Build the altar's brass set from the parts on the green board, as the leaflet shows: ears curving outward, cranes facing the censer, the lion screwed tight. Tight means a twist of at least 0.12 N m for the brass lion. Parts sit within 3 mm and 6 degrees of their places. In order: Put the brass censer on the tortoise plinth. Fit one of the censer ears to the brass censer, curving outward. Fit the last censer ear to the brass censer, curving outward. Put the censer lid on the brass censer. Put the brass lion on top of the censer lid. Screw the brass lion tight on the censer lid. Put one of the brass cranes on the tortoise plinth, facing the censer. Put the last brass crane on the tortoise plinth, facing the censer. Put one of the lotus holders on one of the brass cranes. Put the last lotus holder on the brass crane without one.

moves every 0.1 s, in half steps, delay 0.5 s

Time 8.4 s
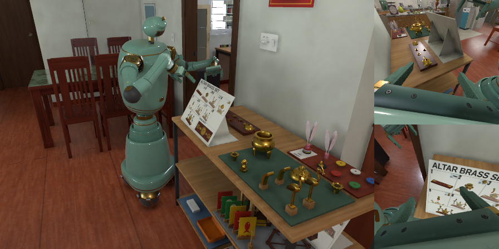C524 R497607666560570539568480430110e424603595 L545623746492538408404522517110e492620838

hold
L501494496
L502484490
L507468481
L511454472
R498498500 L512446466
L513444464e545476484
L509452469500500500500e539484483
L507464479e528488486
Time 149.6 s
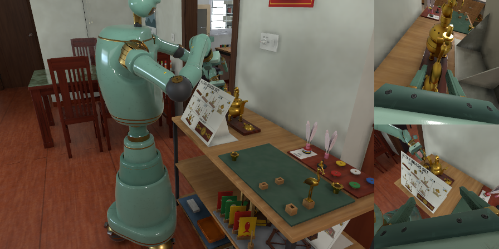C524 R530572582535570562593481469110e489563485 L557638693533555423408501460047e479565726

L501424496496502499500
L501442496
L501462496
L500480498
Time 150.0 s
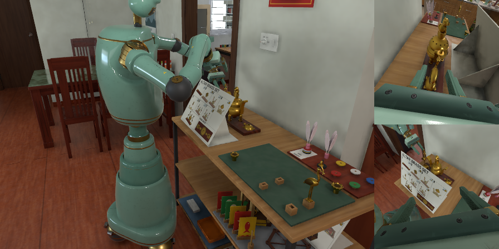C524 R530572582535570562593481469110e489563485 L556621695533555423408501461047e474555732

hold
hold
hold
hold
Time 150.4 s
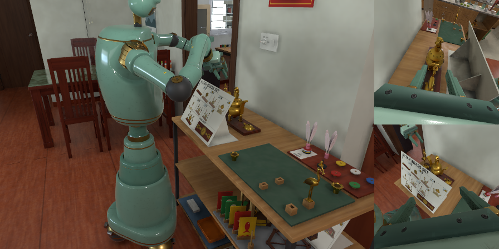C524 R530572582535570562593481469110e490563485 L556607695533554422408501461047e471550734

hold
B502495498
B506485495
B510474491
B514463488
B517455485
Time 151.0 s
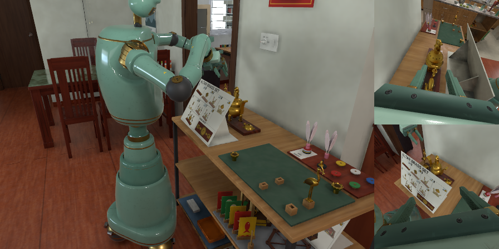C524 R530572582535570562593481469110e490563485 L556605695533553422408500462047e471549734

B520448482
B522443480
B523440480
B523439479
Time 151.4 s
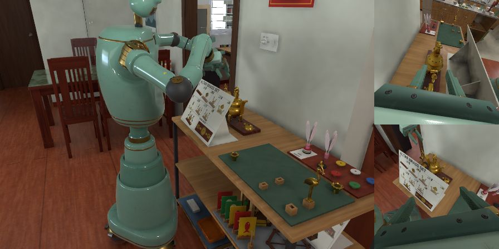C524 R533572572537570561592480467110e491563473 L562605684531553421407500464047e479549722

B522440479
B521444481
B519449483
B517456485
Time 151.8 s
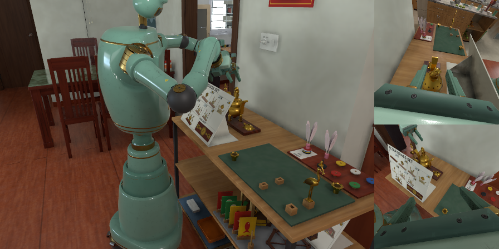C524 R541572543540570559590480462110e493563446 L576605654527553420405500469047e495549695

B513465488
B509476492
B505487496
B503495498
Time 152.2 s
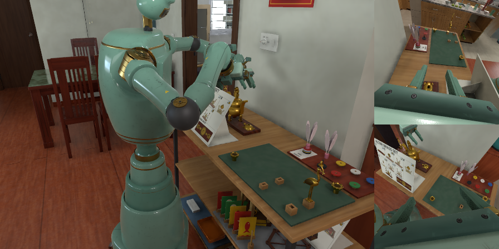C524 R546572515543570557588481457110e494563424 L587605623522554419403500474047e507549673

B504494497
B507488495
B511481493
B515475491
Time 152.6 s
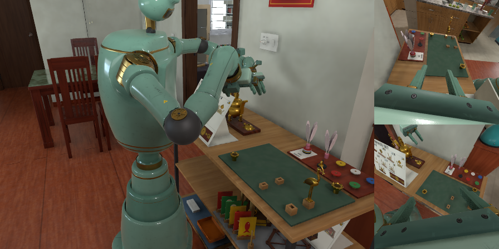C524 R549572494545569556587481454110e494563405 L594605600519554418403500478047e516549653

B519470489
B522465487
B524461485
B525458484
